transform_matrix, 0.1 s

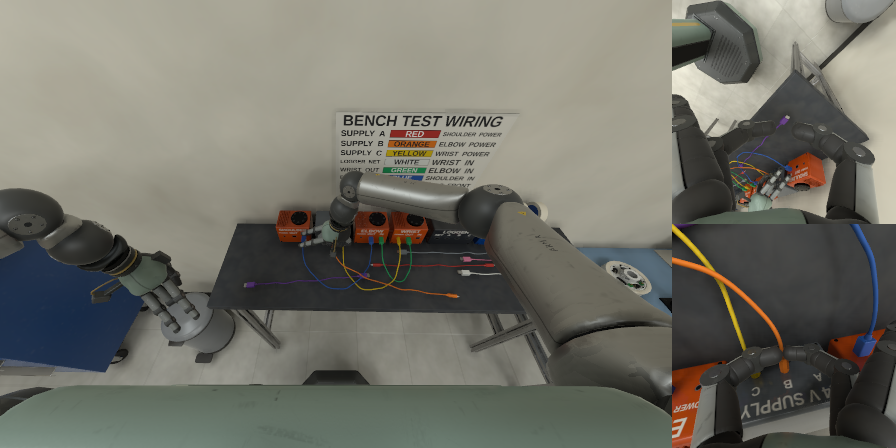R 575 19 36, 16 16 -97, 3 99 17, 0, tips 0 -11 128, 23 106 126, 0 6 130, -23 104 128. L 357 396 160, 6 -18 -98, 82 57 -5, 15, tips 0 17 129, 23 -102 130, 0 -16 131, -23 -102 130. Base. Head 0 51. Camera 129 3 707, 63 0 -78, 0 -100 0
right matrix: -0.987 0.032 0.157 0.575 0.057 0.985 0.161 0.019 -0.149 0.168 -0.974 0.036; gripper: 0.000; thumb: 0.000 -0.011 0.128; index: 0.023 0.106 0.126; middle: 0.000 0.006 0.130; ring: -0.023 0.104 0.128
left matrix: -0.567 0.821 0.057 0.357 0.804 0.568 -0.175 0.396 -0.176 -0.054 -0.983 0.160; gripper: 0.015; thumb: 0.000 0.017 0.129; index: 0.023 -0.102 0.130; middle: 0.000 -0.016 0.131; ring: -0.023 -0.102 0.130
base: 0.000 0.000 0.000
head: 0.002 0.890

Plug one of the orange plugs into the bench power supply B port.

right matrix: -0.987 0.028 0.157 0.573 0.054 0.985 0.163 0.017 -0.150 0.170 -0.974 0.037; thumb: 0.000 -0.007 0.126; index: 0.023 0.105 0.126; middle: 0.000 -0.007 0.121; ring: -0.023 0.107 0.125
left matrix: -0.568 0.821 0.057 0.358 0.804 0.568 -0.175 0.396 -0.176 -0.053 -0.983 0.160; gripper: 0.016; thumb: 0.000 0.018 0.129; index: 0.023 -0.103 0.129; middle: 0.000 -0.016 0.130
head: 0.003 0.888
